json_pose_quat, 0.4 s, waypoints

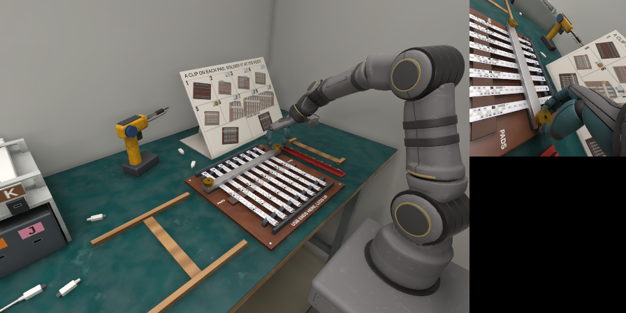R 502 -94 35, 0 0 -100, 83 56 0, 17, tips 4 24 103, 18 53 105, 4 54 106. Base. Camera 58 531 450, 62 -59 -52, -68 -73 2
{"arm": {"position": [0.502, -0.094, 0.035], "rotation": [0.000, 0.467, 0.884, 0.001], "gripper": 0.017, "thumb": [0.004, 0.024, 0.103], "index": [0.018, 0.053, 0.105], "middle": [0.004, 0.054, 0.106]}, "base": [0.000, 0.000, 0.000]}

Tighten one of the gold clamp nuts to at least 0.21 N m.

{"arm": {"position": [0.502, -0.095, 0.036], "rotation": [0.000, 0.594, 0.804, 0.002], "gripper": 0.002, "thumb": [0.018, 0.056, 0.089], "index": [0.017, 0.032, 0.096], "middle": [0.004, 0.041, 0.101]}}
